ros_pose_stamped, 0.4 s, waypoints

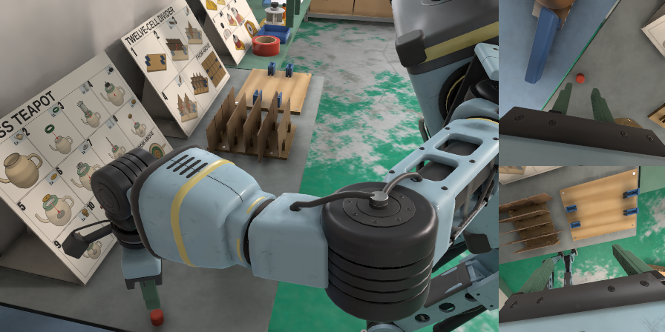R 434 -342 1072, 0 0 -100, 0 -100 0, 110. L 525 450 874, 0 -1 -100, 40 -92 1, 36. Base. Camera 283 830 1409, 19 -79 -58, -97 -23 0
right_pose: {position: {x: 0.4342, y: -0.3415, z: 1.0723}, orientation: {x: 1.000, y: 0.000, z: 0.000, w: 0.000}}
right_gripper: {position: 0.1100}
left_pose: {position: {x: 0.5246, y: 0.4503, z: 0.8743}, orientation: {x: 0.979, y: 0.203, z: -0.003, w: 0.004}}
left_gripper: {position: 0.0362}
base: {forward: 0.0000, left: 0.0000, turn_left: 0.000}

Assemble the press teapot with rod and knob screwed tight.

right_pose: {position: {x: 0.4339, y: -0.3419, z: 1.0726}, orientation: {x: 1.000, y: 0.000, z: 0.000, w: 0.000}}
left_pose: {position: {x: 0.5259, y: 0.4537, z: 0.8602}, orientation: {x: 0.974, y: 0.227, z: 0.001, w: 0.001}}
base: {forward: -0.0002, left: 0.0002, turn_left: 0.000}
